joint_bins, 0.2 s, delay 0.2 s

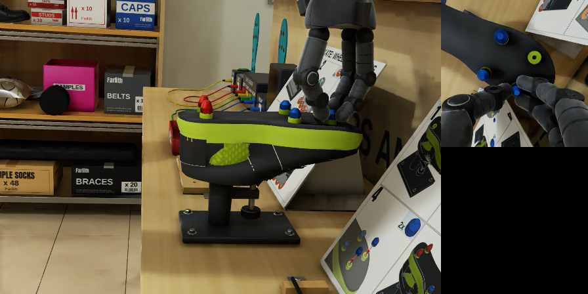R joints 145 24 -127 94 -79 47 123, 749 -171 209, 0 0 -100, 91 41 0, 4, tips 0 -15 176, 15 12 178, -15 12 178. Torso joints 325. Base. Camera 473 -968 359, 14 96 -26, 99 -13 7

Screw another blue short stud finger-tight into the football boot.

128 128 127 128 128 129 129 0 128 128 128 128 128 128 128 128 128 128 128 128 128
